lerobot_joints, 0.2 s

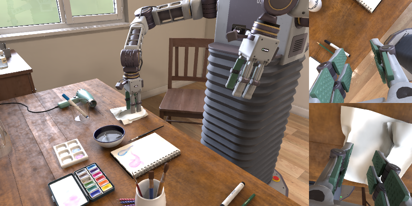R joints 73 57 -95 103 -104 74 -123, 529 -265 51, 0 0 -100, -14 -99 0, 37. L joints 87 71 -79 130 -92 83 -156, 472 222 289, 21 -15 -97, -57 -82 0, 45. Torso joints 355. Camera 1019 552 535, -54 -72 -44, -80 61 -2
{"right_j1.pos": 73.2, "right_j2.pos": 56.8, "right_j3.pos": -94.9, "right_j4.pos": 103.4, "right_j5.pos": -104.0, "right_j6.pos": 73.7, "right_j7.pos": -122.8, "right_grip.pos": 33, "left_j1.pos": 86.8, "left_j2.pos": 71.1, "left_j3.pos": -79.4, "left_j4.pos": 129.6, "left_j5.pos": -92.0, "left_j6.pos": 82.5, "left_j7.pos": -156.2, "left_grip.pos": 40, "t1.pos": 354.5}

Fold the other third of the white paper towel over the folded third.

{"right_j1.pos": 73.7, "right_j2.pos": 54.1, "right_j3.pos": -94.4, "right_j4.pos": 103.0, "right_j5.pos": -103.9, "right_j6.pos": 75.0, "right_j7.pos": -121.7, "right_grip.pos": 23, "left_j1.pos": 86.8, "left_j2.pos": 71.1, "left_j3.pos": -79.4, "left_j4.pos": 129.6, "left_j5.pos": -91.9, "left_j6.pos": 82.5, "left_j7.pos": -156.2, "left_grip.pos": 40, "t1.pos": 354.5}
